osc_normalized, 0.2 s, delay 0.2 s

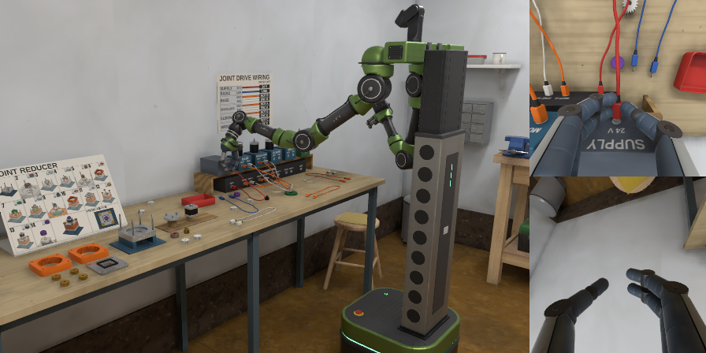R 494 -494 1091, 69 -41 -60, 33 91 -23, 24, tips 0 -21 145, 12 20 147, -12 20 146. L 700 467 949, 2 0 -100, 8 100 0, 6, tips 0 12 145, 12 -10 146, -12 -12 147. Base. Camera -925 1965 1443, 66 -71 -24, -73 -68 0

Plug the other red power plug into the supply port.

[0.000, 0.000, 0.000, 0.000, 0.000, 0.000, 0.61, 0.000, 0.000, 0.000, 0.000, 0.000, 0.000, 0.000, 0.000, 0.000, 0.024, 0.002, 0.003, -0.004, -0.015, -0.002, 1.00, 0.000, 0.000, 0.000, 0.000, 0.000, 0.000, 0.000, 0.000, 0.000, 0.000, 0.000, 0.000]
